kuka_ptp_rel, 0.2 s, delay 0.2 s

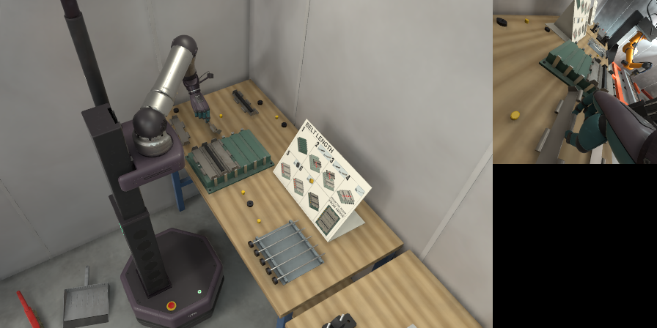R joints -43 74 17 71 141 -74 -13, 399 322 61, 0 -1 -100, 0 -100 1, 17, tips 15 25 124, 17 70 125, 6 45 62, -10 43 56, -22 42 51. Torso joints 882. Base. Camera -182 -1120 1488, 32 57 -75, 87 -49 1

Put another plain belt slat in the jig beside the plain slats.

PTP_REL {A1 -0.61, A2 -5.62, A3 -0.31, A4 6.42, A5 -4.93, A6 3.18, A7 -6.19}
GRIP(2.6)
